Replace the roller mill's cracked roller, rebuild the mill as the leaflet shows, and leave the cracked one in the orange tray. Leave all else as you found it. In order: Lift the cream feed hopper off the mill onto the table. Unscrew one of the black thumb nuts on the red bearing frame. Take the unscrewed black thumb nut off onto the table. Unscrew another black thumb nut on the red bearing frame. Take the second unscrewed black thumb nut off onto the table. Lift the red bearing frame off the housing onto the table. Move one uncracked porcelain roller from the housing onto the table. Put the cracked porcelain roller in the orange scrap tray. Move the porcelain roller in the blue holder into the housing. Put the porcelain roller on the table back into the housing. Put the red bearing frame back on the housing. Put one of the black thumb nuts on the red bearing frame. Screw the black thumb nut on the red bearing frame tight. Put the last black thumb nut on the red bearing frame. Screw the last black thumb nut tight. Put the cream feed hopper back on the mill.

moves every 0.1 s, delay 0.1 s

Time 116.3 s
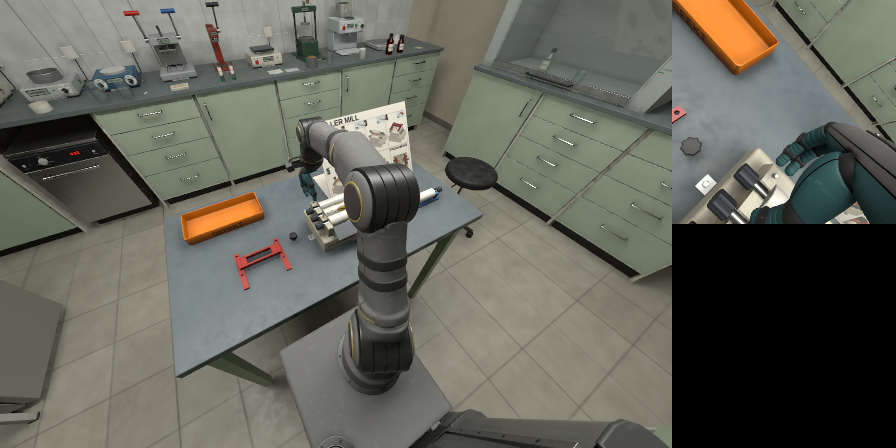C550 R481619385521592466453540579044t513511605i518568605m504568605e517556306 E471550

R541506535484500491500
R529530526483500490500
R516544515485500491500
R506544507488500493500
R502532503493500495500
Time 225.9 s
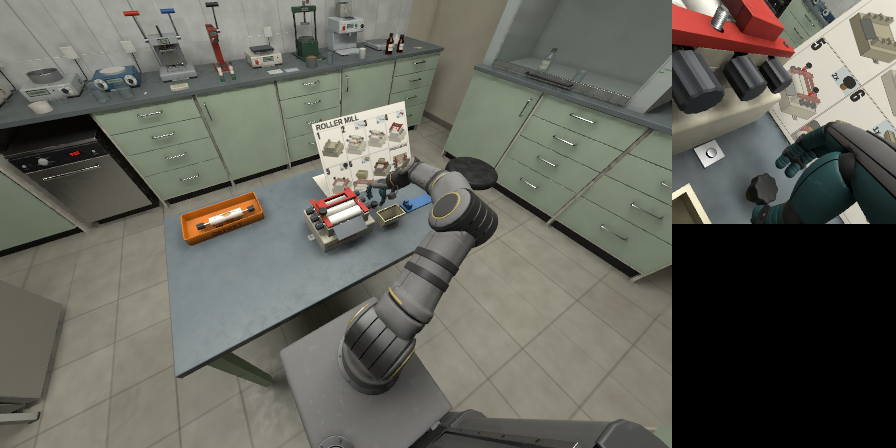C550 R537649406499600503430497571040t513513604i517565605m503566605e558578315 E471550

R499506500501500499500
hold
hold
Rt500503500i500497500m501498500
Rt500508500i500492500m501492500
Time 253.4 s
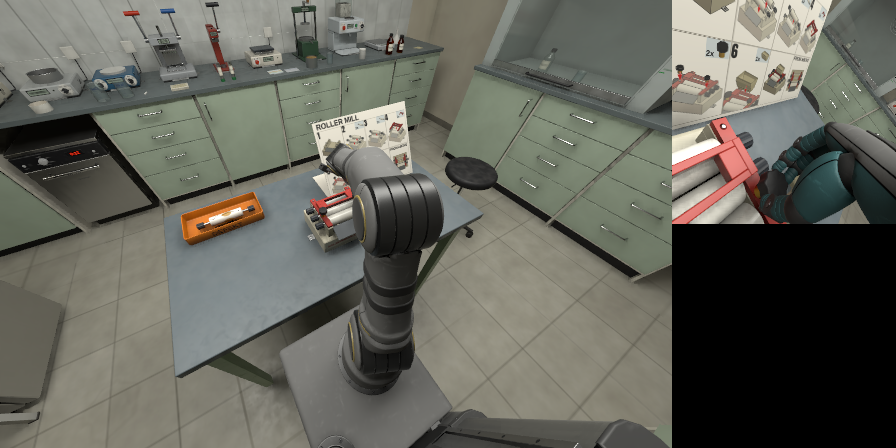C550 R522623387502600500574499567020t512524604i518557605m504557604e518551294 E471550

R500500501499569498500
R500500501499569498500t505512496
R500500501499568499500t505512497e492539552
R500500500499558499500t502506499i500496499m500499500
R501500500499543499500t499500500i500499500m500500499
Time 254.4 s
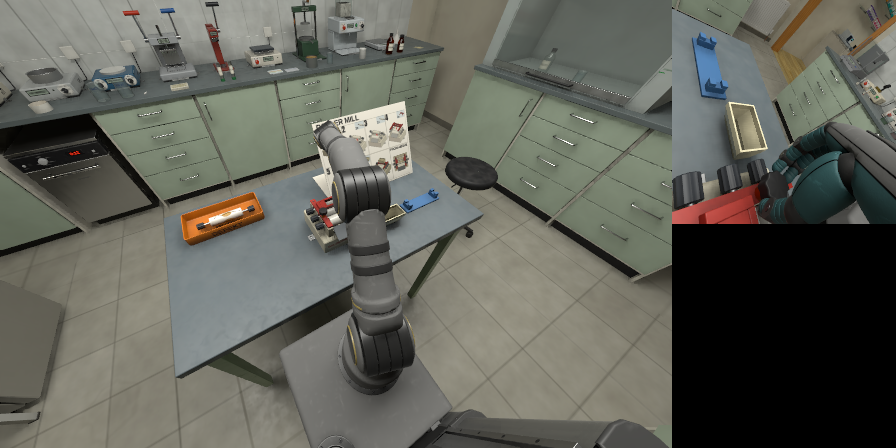C550 R523624384502600497594498466025t511520604i518559606m504558604e512565317 E471550

R500499499500432500500t501494500
R500499500500432500500t501496500
R499500500500432500500
R499500500500434500500
R499500500500436500500
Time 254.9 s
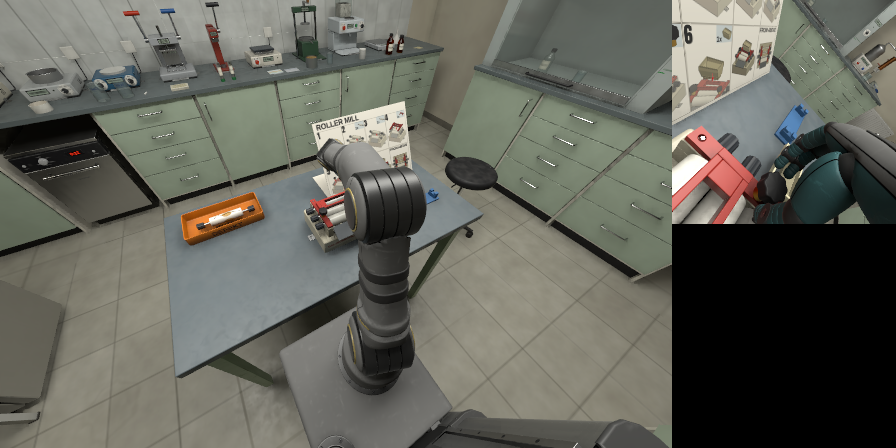C550 R522624387503600499582498557037t512514604i518565606m504564605e517552297 E471550

R500500500500441500500
R501499501501448500500
R502499501501454501500
R502498502501458501500
R501499502501459501500
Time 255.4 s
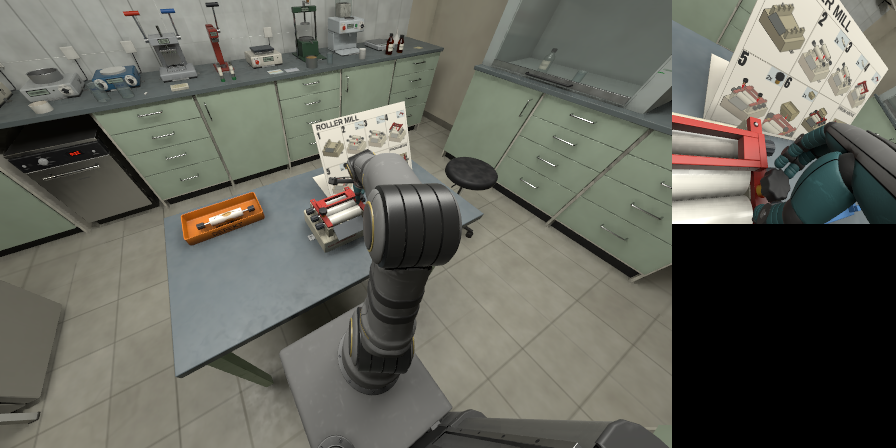C550 R520624387503600501514499599037t512514604i518565606m504564605e521549287 E471550

R501499503501458501500
R500499503501453501500
R499498503501447501500
R499499502501443501500
R499499501501441501500e527516535
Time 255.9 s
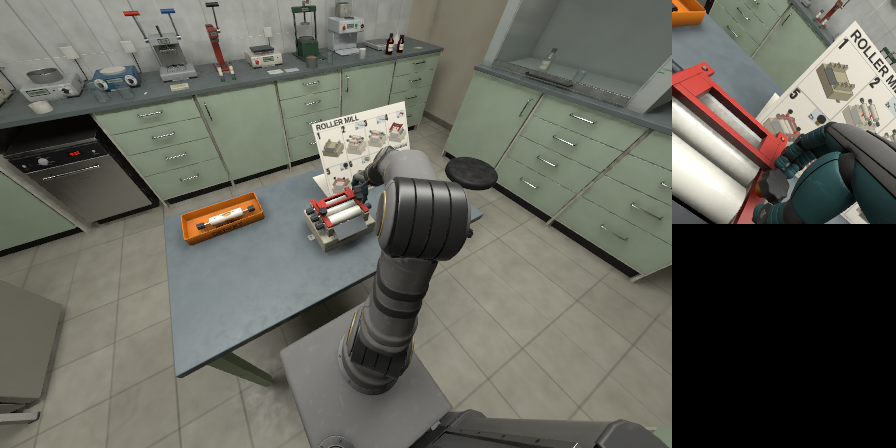C550 R519624386502600502453499589037t512514604i518565606m504564605e525550291 E471550

R500499501500438501500
R501499501500436501500
R501500500499434501500
R501501500499433500500
R501501500499433500500
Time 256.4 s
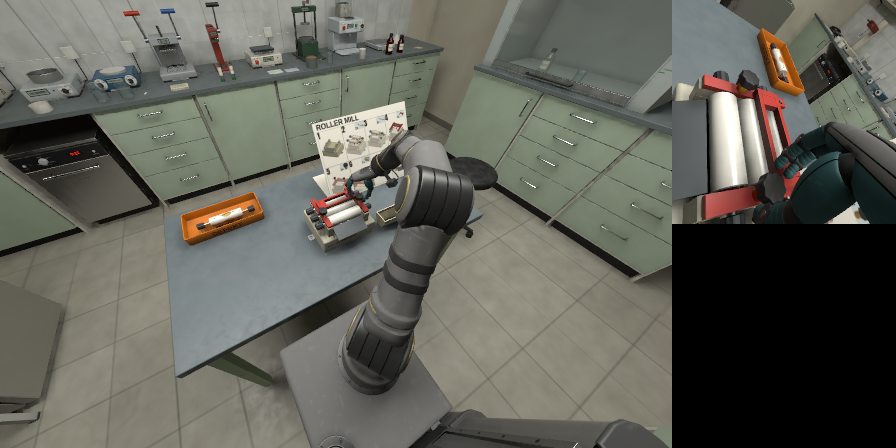C550 R518623385499600503402498521037t512514604i518565606m504564605e536559307 E471550

R501501500500435500500t500504500i500497500m500497500
R501501500499448500500t500509500i500491500m500491500
R500501500499464500500t500502500i500497500m500499500
R500500500499481500500t501507499i499496499m500498499
Rt500503500i500496500m500496500
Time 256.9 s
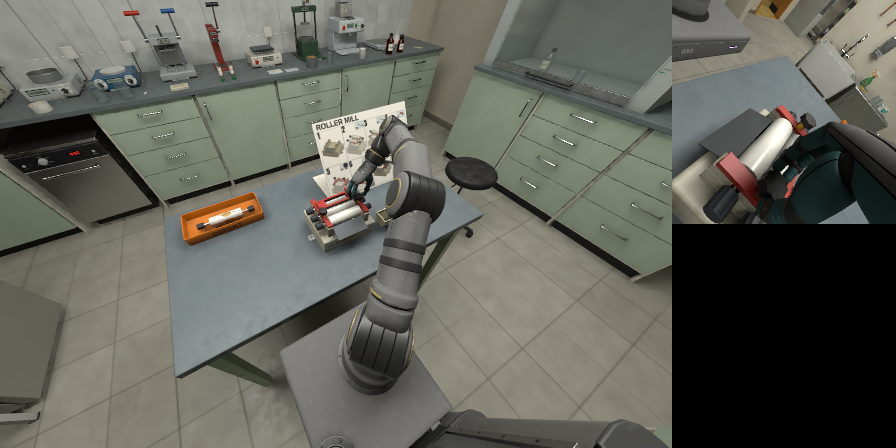C550 R519624383497600500418498442026t512520604i518559606m504559605e537575324 E471550

Ri500495500m500495500
Rt500498500i500498500m500496500
Rt500502499i500498499m500500499
Rt501508498i500495498m500499499
R500500501500511499500t501513497i500492498m500497499
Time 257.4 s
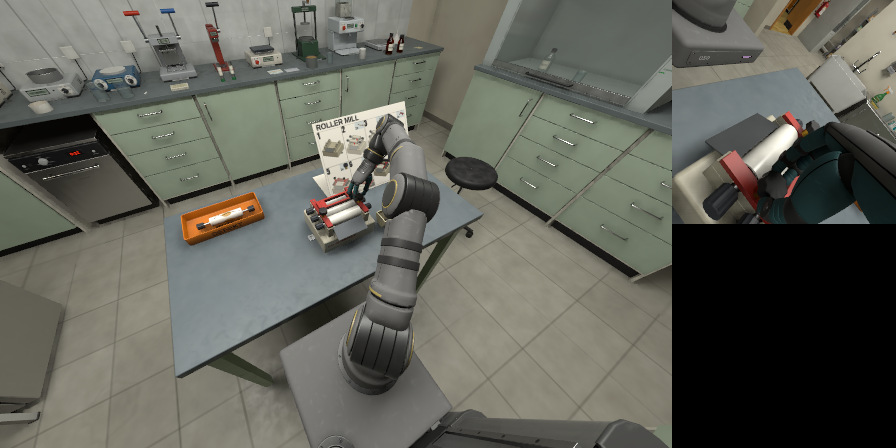C550 R519624383497600500423497437023t513521604i518557605m504556605e536576326 E471550

R500500500500532499500t501513497i499491498m500496499
R499499500501551500500
R499499500501563500500i499490498m500496499
R499499500501567500500
R499499501500567500500m500497499
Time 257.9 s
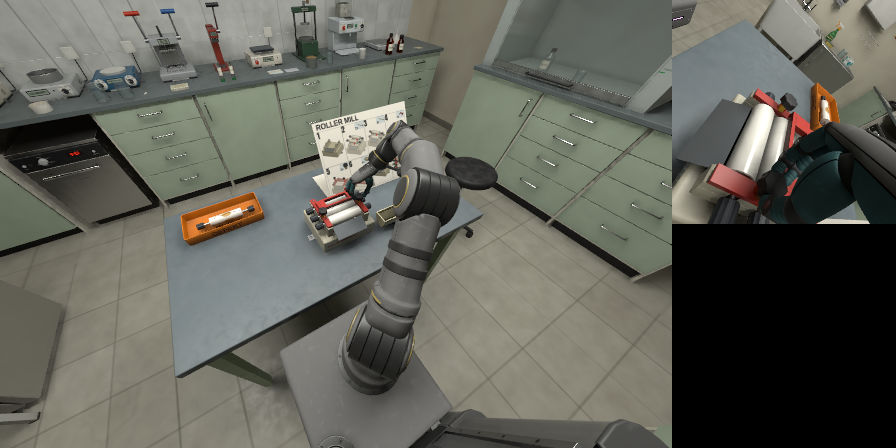C550 R518624384498600502401498487020t512522604i518556605m503555605e538567317 E471550

R499499501500566501500
R500500501501564501500
R500500500501562500500
R500500500501559500500t502514496i499493497m500499499
R500500500500556500500
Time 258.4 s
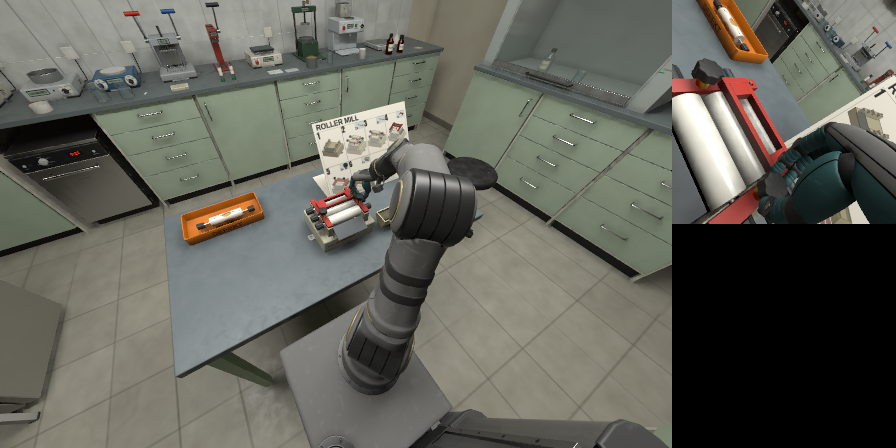C550 R518624386500600503429498571020t511522604i518555605m503554604e531553298 E471550

R501500500500553500500
R501500501500549499500
R500500501501546499500t503512497m501497499
R499499502501544499500
R499499502501544500500
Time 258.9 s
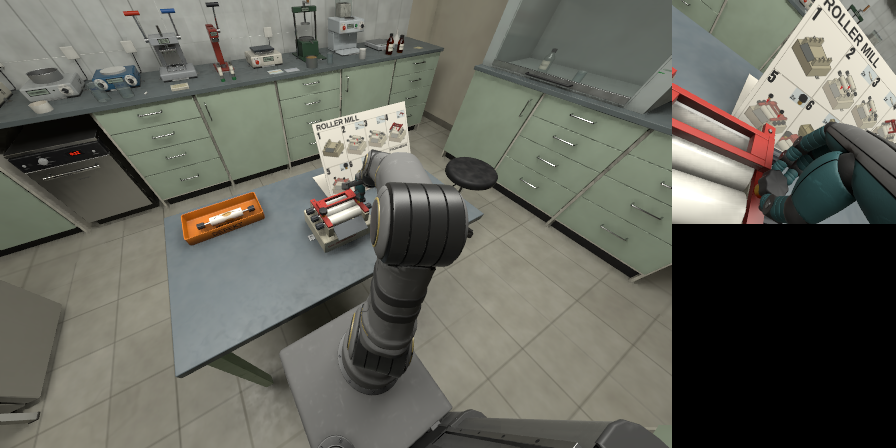C550 R520624387503600501494499600020t512524604i518557605m503556604e523549288 E471550

R499500502501547500500
R500499502501552499500
R501499502501558498500
R501499502501563498500
R501499502501566498500
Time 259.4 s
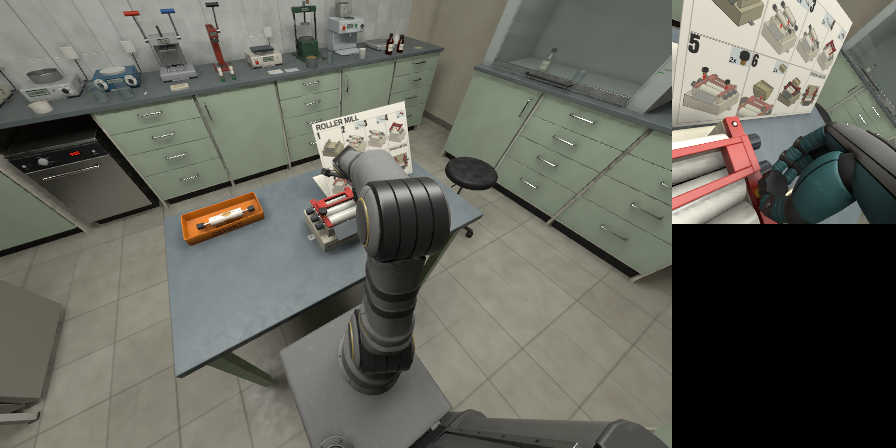C550 R521624387502600500561499580020t512523604i518557605m504556604e519550290 E471550

R501499501501568498500
R501499501500569499500
R500500501500569499500e487533553
R500500500499569499500
R500500500499565499500t503509498i500494499m500498500
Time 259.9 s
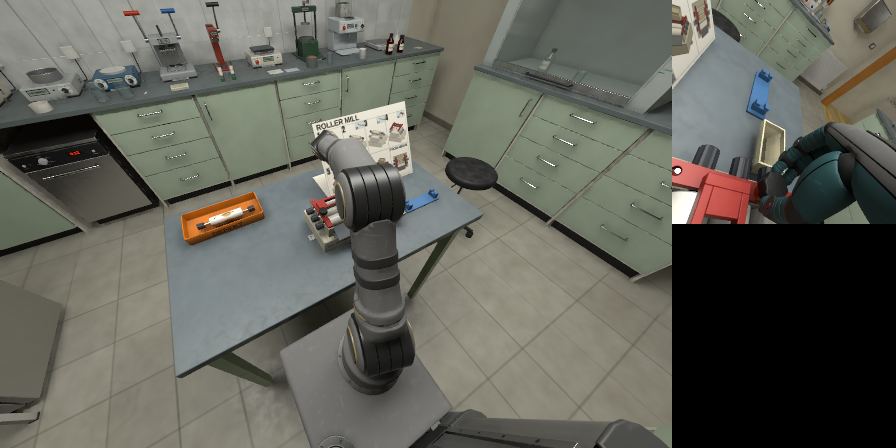C550 R523624385502600499600498496020t511523604i518556605m504555604e513558308 E471550

R500499500499551499500t501502500i500498500m500499500
R500499500499530500500t500499500i500501500m500501500
R501500500499496500500t500498500i500501500
R501500500499465500500t501498500i500502500m500502500
R500500499499444500500t501498500i500503500m500503500
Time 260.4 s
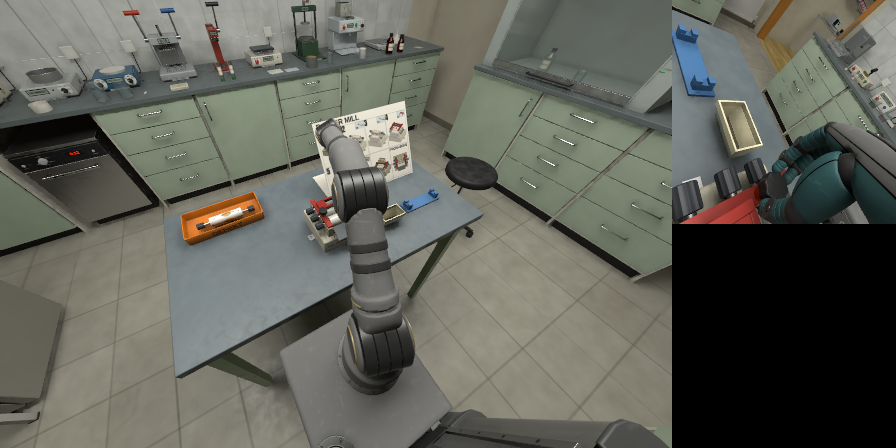C550 R523623384502600497588497453024t511520604i518557605m504557605e511568320 E471550

R500499499499435500500t501494500i500506500m500506500
R499499499499432500500t501493500m500506500
R499499500500431500500t501495500i500504500
R499500500500432500500
R499500500500433500500
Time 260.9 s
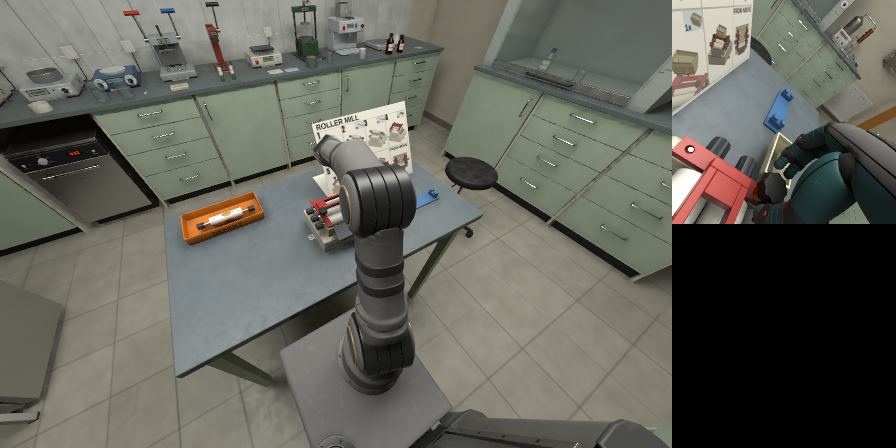C550 R523623386503600499591498541037t512514604i518564605m504564605e515555303 E471550

R499500500500435500500
R499499500500438500500
R500499500501445500500m500501500
R501498501501452501500
R502498502501457501500
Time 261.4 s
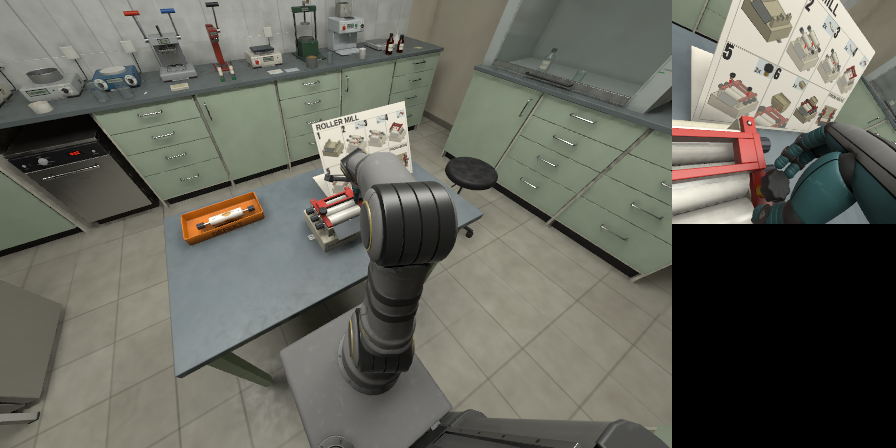C550 R520624387504600500526499596038t513514604i518564605m504564605e520549288 E471550

R502499502501458501500
R502499502501458500500
R501499502501455501500t500501500
R500499502501450501500
R499498503501446501500e522509527
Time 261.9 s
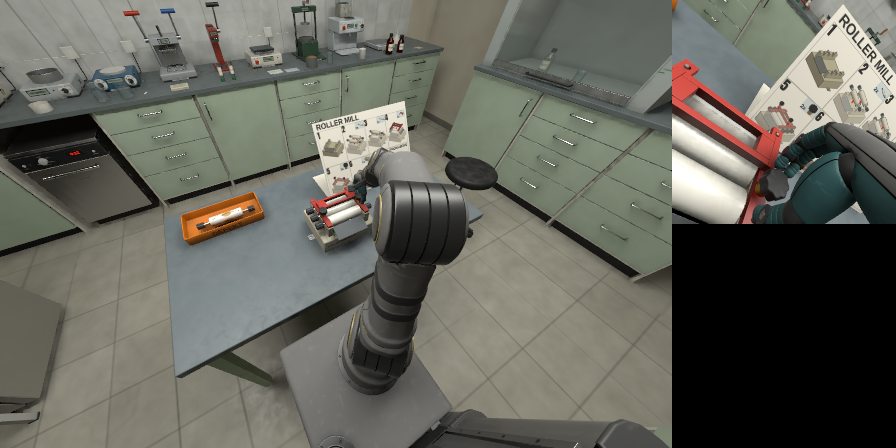C550 R519624386502600502467499594038t513514604i518564605m504565605e523549289 E471550

R500498502501443501500
R500499502500440501500
R500500501500437501500
R500500500499435501500
R501500500499433501500
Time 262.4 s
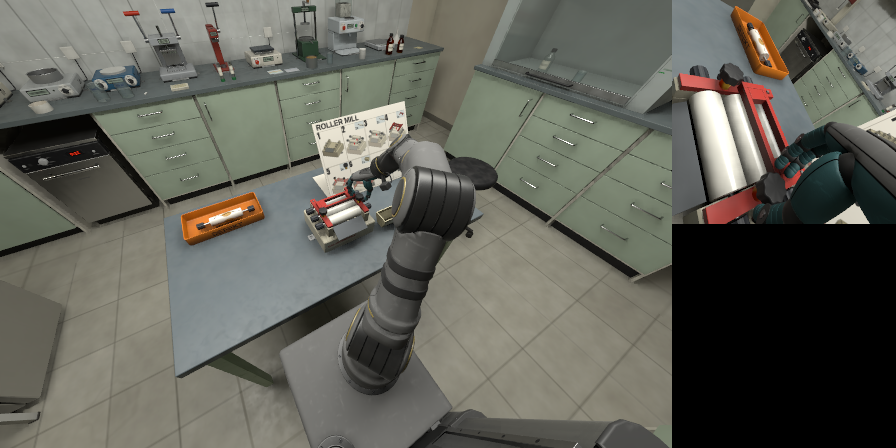C550 R518624385500600503408498539038t513514604i518564605m504565605e533555301 E471550

R501500500499433500500
R501501500499432500500
R501501500499441500500t500505500i500495500m500495500
R501501500499456500500t500511500i500489500m500489500
R501501500500473499500t500508500i500492500m500491500
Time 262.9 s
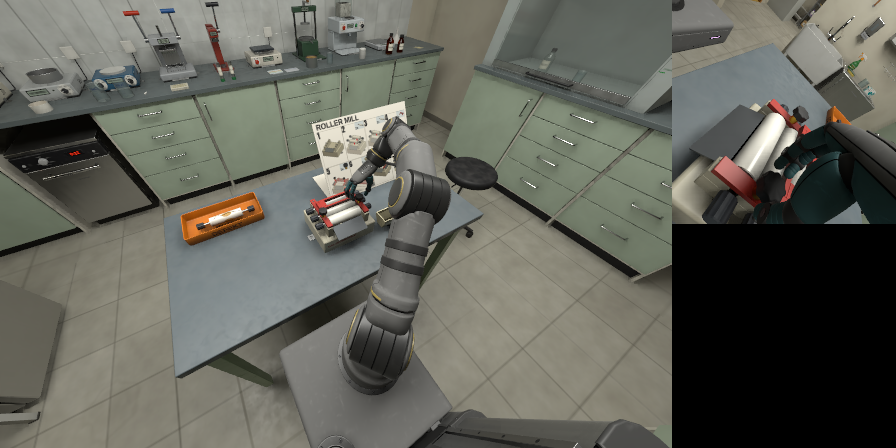C550 R519623383497600501413498451033t513516604i518562605m504563605e537571321 E471550

R500500500i500498500m500499500
Rt500507498i499496498m500501499
Rt501512497i499493498m500500499
Rt501511497m500498499
Rt501511497i500491498m500497499
Ri500490498m500496500
Rt500511497
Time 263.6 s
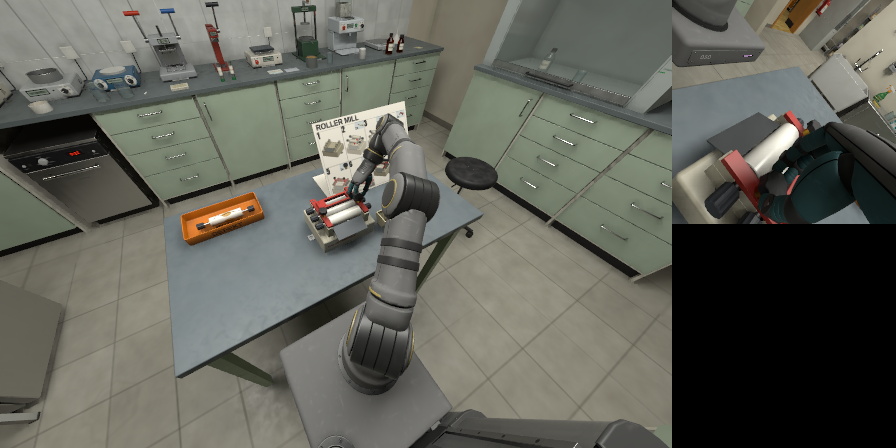C550 R519624383497600501423498437020t513523604i518557605m504556605e536576325 E471550

hold
R499500500t500512497m500498499
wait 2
R498500500500521500500
R498500500500542500500
R499500500500559501500
R499500500500565501500
R499500501500567501500
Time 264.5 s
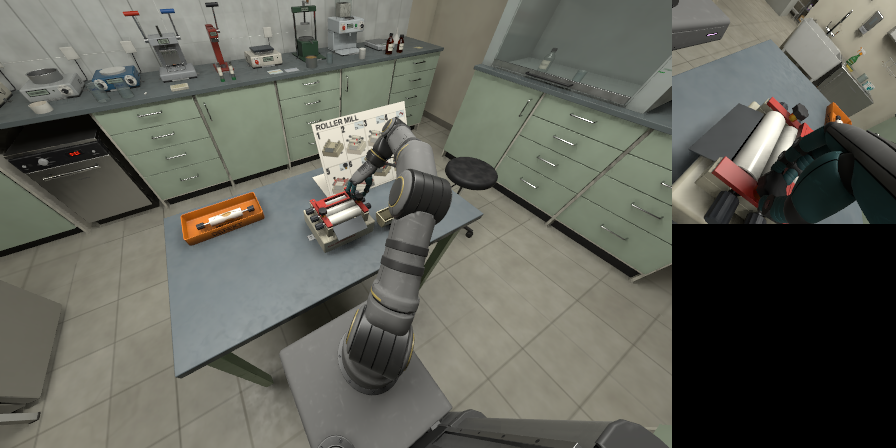C550 R518624383498600502405499467020t512522604i518555605m503556604e537568319 E471550

R499500501500567500500
R500500501500565500500t503513497i499494498
R500500501501563500500
R500500501501560500500
R500500501501558500500
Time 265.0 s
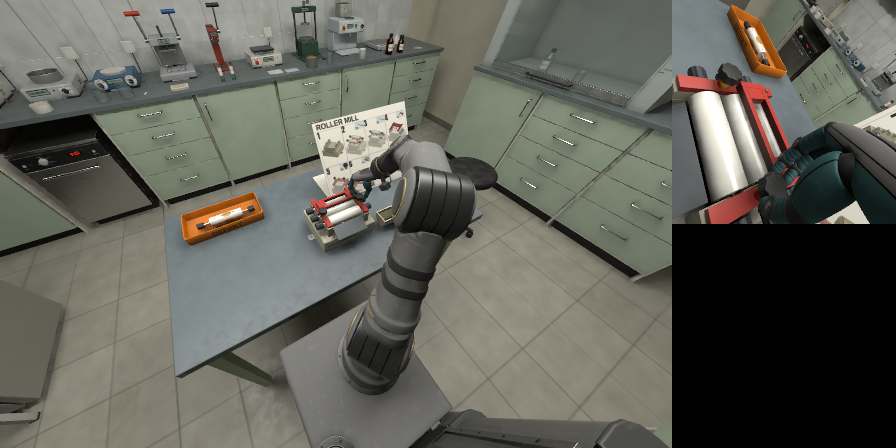C550 R518624386500600502418498557021t512522604i518555605m503556604e532554300 E471550

R500500501501554500500
R500500500500550500500
R500500500500547500500
R499500501501544500500
R499500501501543500500i499491498
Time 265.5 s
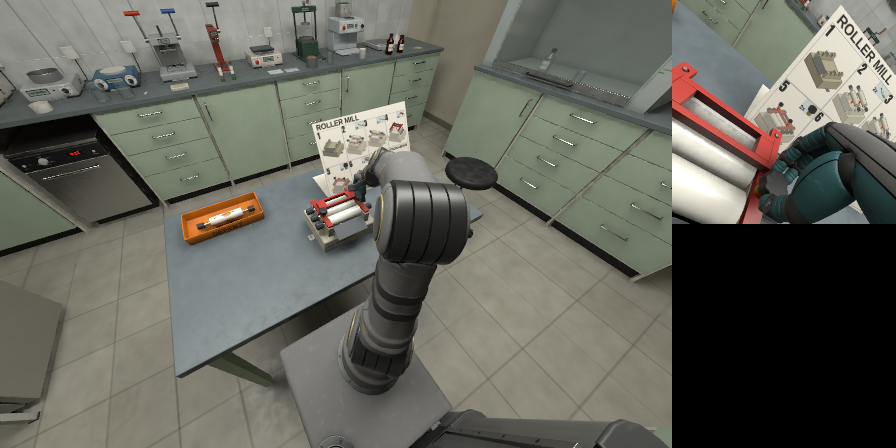C550 R520624387502600502480499598020t512524604i518557605m503557604e523549288 E471550

R499500502501545499500
R500500502500548499500
R500500502500554498500
R501500502501560498500
R501500502501565498500
